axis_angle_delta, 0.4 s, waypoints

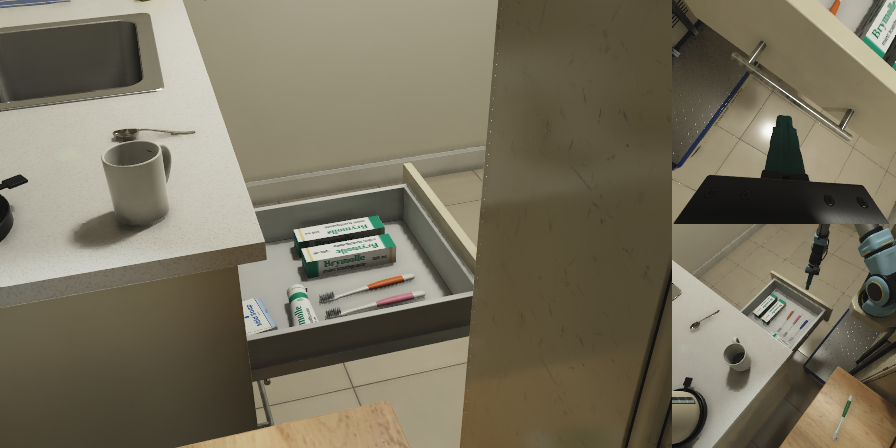R 73 -519 33, 42 6 -91, 47 -87 16, 0. Camera 634 550 837, -20 -82 -54, -96 26 -3

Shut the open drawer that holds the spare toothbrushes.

position: 0.6 0.0 -0.2; rotation: -0.55 0.71 -0.45 0.2
